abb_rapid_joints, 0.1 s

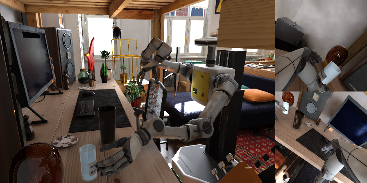R joints 101 26 -52 90 -115 108 -103, 553 99 194, 0 0 -100, 100 0 0, 104, tips 9 -10 133, 25 112 135, 7 113 135, -11 113 131. L joints 48 37 4 52 -8 -35 116, 886 639 75, 95 -12 -28, -12 -99 0, 90, tips 10 2 134, 24 -104 135, 6 -104 135, -11 -104 131. Torso joints 495. Camera 901 1210 456, -23 -94 -26, -97 24 0
T_ROB_R: MoveAbsJ [101.3,26.1,-51.6,90.3,-114.9,107.7,-103.4], vmax, fine, tool0;
T_ROB_R: g_MoveTo 103.7;
T_ROB_R: Set_thumb [8.8,-9.9,133.1];
T_ROB_R: Set_index [24.9,112.2,134.9];
T_ROB_R: Set_middle [6.5,112.7,135.3];
T_ROB_R: Set_ring [-11.4,113.1,131.4];
T_ROB_L: MoveAbsJ [47.7,37.1,3.6,52.2,-8.1,-34.8,115.8], vmax, fine, tool0;
T_ROB_L: g_MoveTo 89.7;
T_ROB_L: Set_thumb [10.0,2.0,134.1];
T_ROB_L: Set_index [24.3,-104.0,135.4];
T_ROB_L: Set_middle [6.4,-103.8,135.3];
T_ROB_L: Set_ring [-11.3,-104.0,131.2];
Set_torso [495.4];

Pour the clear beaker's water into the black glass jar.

T_ROB_L: MoveAbsJ [51.7,35.9,3.4,43.8,-11.5,-30.4,117.6], vmax, fine, tool0;
T_ROB_L: g_MoveTo 89.5;
T_ROB_L: Set_thumb [10.1,2.0,134.1];
T_ROB_L: Set_middle [6.4,-103.3,135.3];
T_ROB_L: Set_ring [-11.4,-103.9,131.2];
